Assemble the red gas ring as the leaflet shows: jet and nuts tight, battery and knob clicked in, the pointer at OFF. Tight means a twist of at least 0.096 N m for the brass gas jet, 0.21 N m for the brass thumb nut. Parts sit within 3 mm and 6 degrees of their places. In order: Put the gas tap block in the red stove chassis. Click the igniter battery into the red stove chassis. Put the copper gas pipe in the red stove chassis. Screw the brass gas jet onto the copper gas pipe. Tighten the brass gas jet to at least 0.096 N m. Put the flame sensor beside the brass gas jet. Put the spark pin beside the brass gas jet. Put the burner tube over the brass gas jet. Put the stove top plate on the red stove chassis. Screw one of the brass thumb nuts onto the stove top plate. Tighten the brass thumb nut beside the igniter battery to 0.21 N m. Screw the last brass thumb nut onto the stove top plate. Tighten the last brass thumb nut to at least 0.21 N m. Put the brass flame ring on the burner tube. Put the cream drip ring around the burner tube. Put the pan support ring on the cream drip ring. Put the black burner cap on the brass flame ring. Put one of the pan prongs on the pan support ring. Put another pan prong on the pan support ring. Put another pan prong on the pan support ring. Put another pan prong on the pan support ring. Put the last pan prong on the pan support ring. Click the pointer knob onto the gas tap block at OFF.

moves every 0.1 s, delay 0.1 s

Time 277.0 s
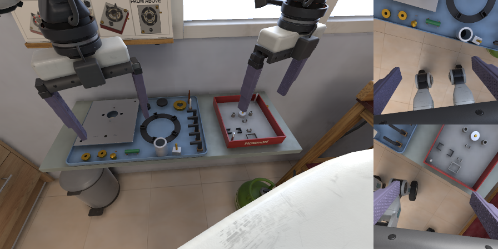C548 R550572334500600500589500546128e614508295 L459573314500600500589500546128e408513260 E472548

hold
B505500502
B518500506
B534500510
B546501513
B548501514
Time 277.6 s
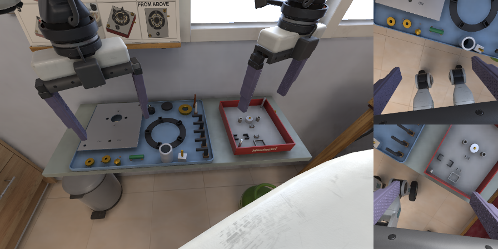C548 R550572335500600501589500546128e616509293 L459573314499600500589500546128e409513258 E472548

B540500512
B526500508
hold
hold
hold
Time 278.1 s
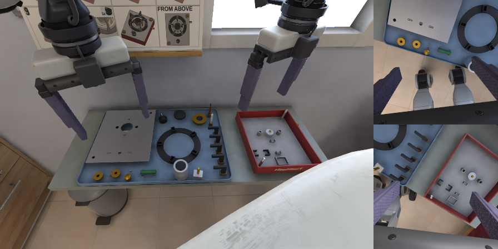C548 R550572334500600500589500546128e614508295 L459573314500600500589500546128e408513260 E472548

hold
hold
hold
hold
R500499500 L500499500
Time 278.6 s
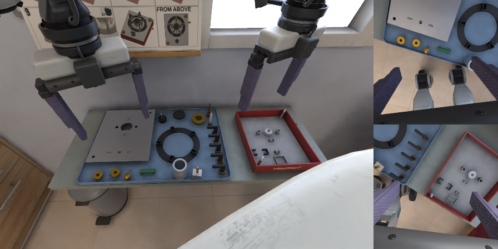C548 R550572334500600500589500546128e614509295 L459573314500600500589500546128e408513260 E472548

R500493500e500493500 L500493500e500493500
R500485500e500485500 L500485500e500485500
R500480500e500480500 L500480500e500480500
R500480500e500480500 L500480500e500480500
R500484500e500483500 L500484500e500483500
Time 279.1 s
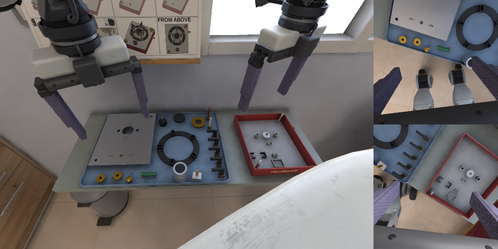C548 R550572335500600500589500546128e614508295 L459572314500600500589500546128e408513260 E472548

hold
R500499500 L500499500
hold
hold
hold
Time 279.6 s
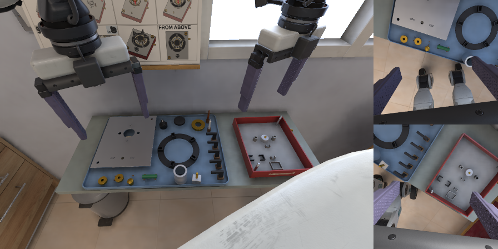C548 R550572334500600500589500546128e614508295 L459572314500600500589500546128e408513260 E472548

L492510506503503501482
L483522513506506502500
L479527516507507502500
L479525516507507501500
L480525516507507502500
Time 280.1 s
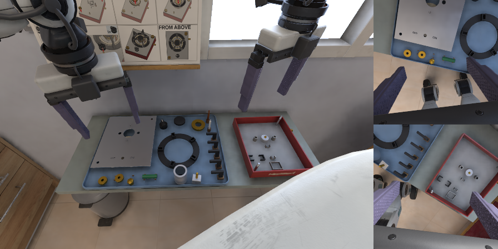C548 R550572335500600500589500546128e614508295 L453582319498600508592499538110e404517259 E472548

L481525516507507502500
L480525516507507502500
L480525516507507502500
L480525516508507502500
L480525516508506502500
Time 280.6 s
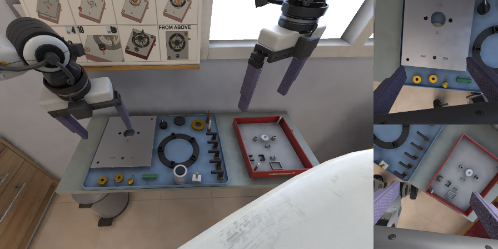C548 R550572335500600500589500546128e614508295 L440597329496597523597498524110e396527255 E472548

L480525516507506502500
L480524516507507502500
L481524516507507502500
L480525515507507502500
L481525516508507502500
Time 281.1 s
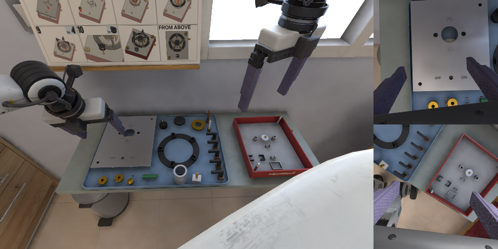C548 R550572335500600500589500546128e614508295 L431609337497594534599499512110e393533252 E472548

L482522515507506502500
L489514509504504501500
hold
hold
hold
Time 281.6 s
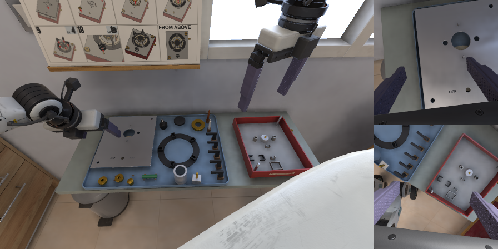C548 R550572335500600500589500546128e614508295 L425617342498591542600500505110e390540250 E472548

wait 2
E505492
E520468
E541436
E559407
E568394
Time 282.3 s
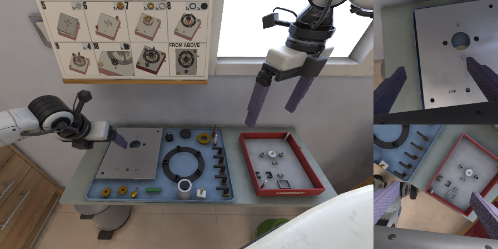C539 R561575327500600500593500536128e620512281 L437620348502591542600500494110e393543259 E478539

E563401
E546428
hold
hold
hold
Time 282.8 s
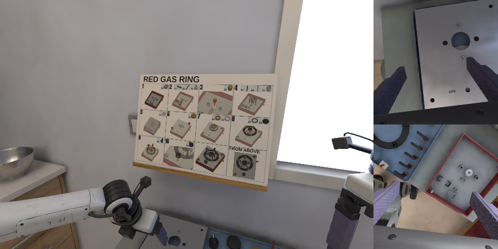C515 R584584307500600500599500511128e630521247 L470629358513591540595500469110e404552284 E493515

hold
hold
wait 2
L511504501499500500494
L523508502498500501500
L527509503498500501500
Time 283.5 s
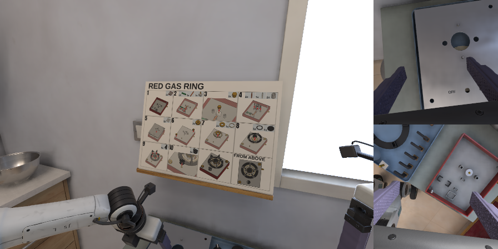C514 R585585306500600500600500509128e630521246 L475631359513591539595500467110e410553288 E494514

L526508503498500501504
L526508503498500501500
L526508503498501501500
L526508503498501501500
L526508503498500500500
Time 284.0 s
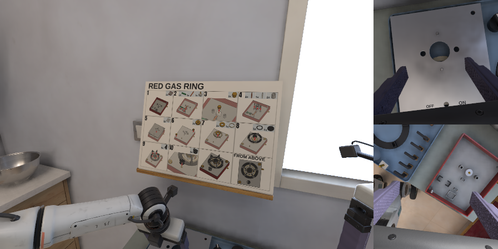C514 R585585306500600500600500509128e630521245 L488635361512593535594501467104e422556292 E494514

L526508503498500500500
L526509503498501501500
L526510503497501501500
L524508503498500501500
L515505501
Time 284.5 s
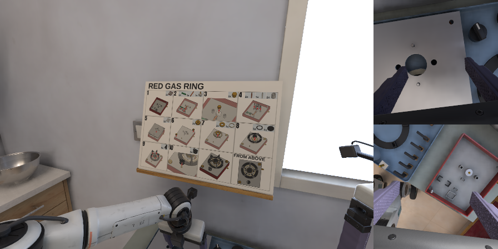C514 R585585305500600500600500509128e630521245 L503641362511595529594500466104e443561293 E494514

L505501500500500500500
hold
hold
E499502
E493519
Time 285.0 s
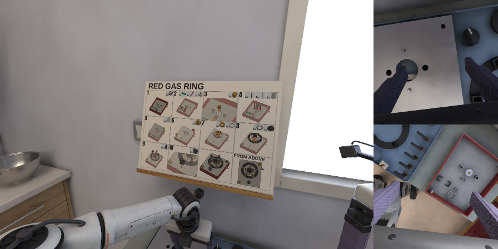C514 R585585305500600500600500509128e630521245 L506641362510595529594500466104e445561293 E494514

E483548
E470582
E461606
E458613
E463600
